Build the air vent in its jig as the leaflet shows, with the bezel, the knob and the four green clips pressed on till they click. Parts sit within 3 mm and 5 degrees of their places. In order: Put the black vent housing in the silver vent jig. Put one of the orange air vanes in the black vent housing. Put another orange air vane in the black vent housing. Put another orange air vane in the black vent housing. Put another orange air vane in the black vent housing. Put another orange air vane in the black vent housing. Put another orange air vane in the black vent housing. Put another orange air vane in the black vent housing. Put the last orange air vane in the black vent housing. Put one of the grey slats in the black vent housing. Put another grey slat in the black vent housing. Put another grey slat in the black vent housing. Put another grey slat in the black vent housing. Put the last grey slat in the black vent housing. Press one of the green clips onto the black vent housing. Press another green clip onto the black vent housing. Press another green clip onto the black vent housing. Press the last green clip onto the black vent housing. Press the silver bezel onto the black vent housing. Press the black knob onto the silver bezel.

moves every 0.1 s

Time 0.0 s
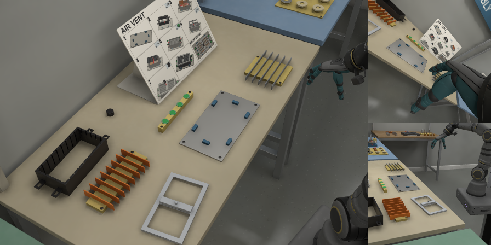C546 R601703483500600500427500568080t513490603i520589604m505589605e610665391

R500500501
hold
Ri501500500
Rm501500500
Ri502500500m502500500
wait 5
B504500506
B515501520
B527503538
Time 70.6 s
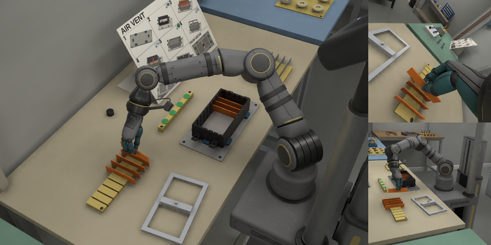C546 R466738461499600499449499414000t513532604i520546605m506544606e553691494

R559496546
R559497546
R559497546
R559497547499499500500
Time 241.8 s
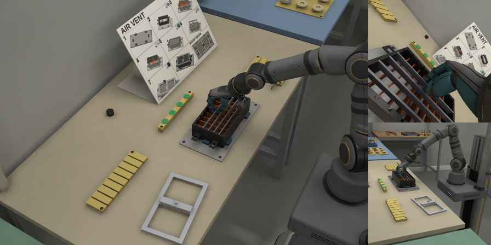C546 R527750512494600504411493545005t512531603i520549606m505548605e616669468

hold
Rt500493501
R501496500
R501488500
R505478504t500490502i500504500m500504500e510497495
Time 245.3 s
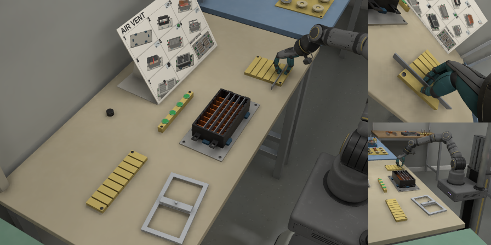C546 R592759572500600500414500550011t512527605i520551606m505551606e648689494

Rt500506500i500493500m500494500
Rt500506500i500493500m500494500
R499501499
R499501499500500500500t501505498i499496498m500498498
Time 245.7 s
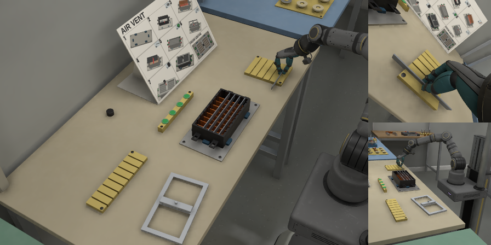C546 R592758573500600500414500551000t512532605i521545606m505545606e647689494

R500499499t501506497i499497498
R500493499
R500484500i499499499
R500471500i499499499
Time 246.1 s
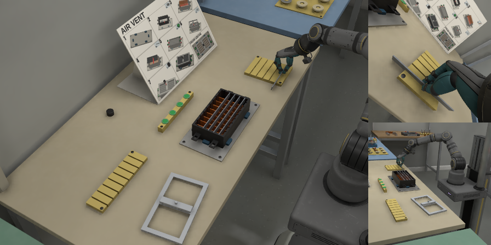C546 R592757572500600500414500551000t513532605i520544606m505545604e647688493

R498460498
R487457489e495484486
R475459479
R462470468500500500500
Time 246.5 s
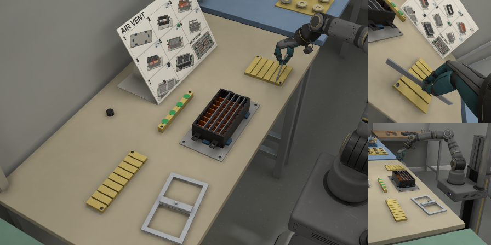C546 R589744570500600500414500551000t512532604i519543606m506546605e646684489

R454482460501500501500
R449491455
R447495453
R447496453500500501500
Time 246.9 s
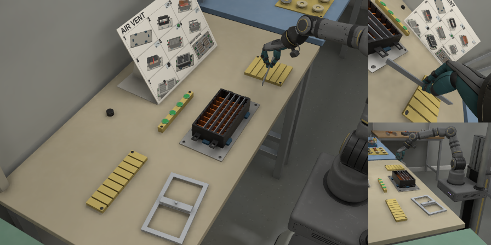C546 R576740559500600501414499551000t512532604i519543606m506546605e640676481

R447496453
R447496453500500501500
R446497453
R446497453500500501500
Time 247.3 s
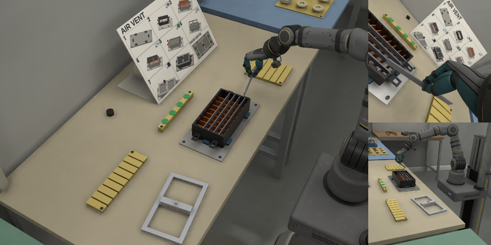C546 R557738542499600501414498551000t512532604i519543606m506546605e631671474

R446496453
R447496453500500502500
R447496453
R449496455
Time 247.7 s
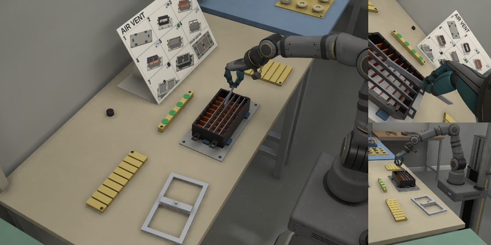C546 R542737529498600501414498551000t512532604i519543606m506546605e623668469

R452497458501499501500
R461504466
R471512475
R482516485500500501500
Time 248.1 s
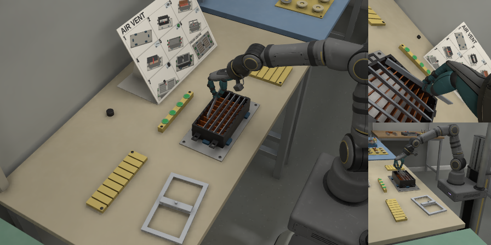C546 R526738516497600502414496550000t512532604i519543606m506546605e617669468

R491515493
R497510497
R499506500
hold
